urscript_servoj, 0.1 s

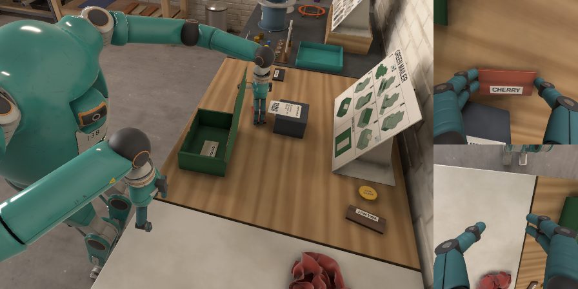R joints 74 83 -43 121 100 -89 -35, 414 -255 142, -1 14 -99, -3 99 14, 69, tips 0 -44 146, 12 42 147, -12 42 147. L joints 79 56 -53 66 76 -89 -54, 606 324 18, 0 1 -100, -20 98 0, 94, tips 0 58 145, 12 -53 147, -12 -53 147. Torso joints 432. Base. Camera 631 -620 742, -14 71 -70, 98 20 1
servoj([1.3002, 1.4544, -0.7575, 2.1129, 1.7432, -1.5547, -0.6109]) # right
rq_move(115) # right
set_thumb([0.000, -0.044, 0.146]) # right
set_index([0.012, 0.042, 0.147]) # right
set_middle([-0.012, 0.042, 0.147]) # right
servoj([1.3852, 0.9737, -0.9209, 1.1523, 1.3350, -1.5535, -0.9358]) # left
rq_move(65) # left
set_thumb([0.000, 0.058, 0.145]) # left
set_index([0.012, -0.053, 0.147]) # left
set_middle([-0.012, -0.053, 0.147]) # left
set_torso([0.432])
set_base([0.000, 0.000, 0.0000])

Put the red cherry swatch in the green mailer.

servoj([1.3017, 1.4533, -0.7576, 2.1128, 1.7434, -1.5561, -0.6097]) # right
rq_move(114) # right
set_index([0.012, 0.043, 0.147]) # right
set_middle([-0.012, 0.043, 0.147]) # right
servoj([1.3848, 1.0002, -0.9081, 1.1799, 1.3480, -1.5698, -0.9332]) # left
rq_move(117) # left
set_thumb([0.000, 0.039, 0.146]) # left
set_index([0.012, -0.041, 0.147]) # left
set_middle([-0.012, -0.040, 0.147]) # left
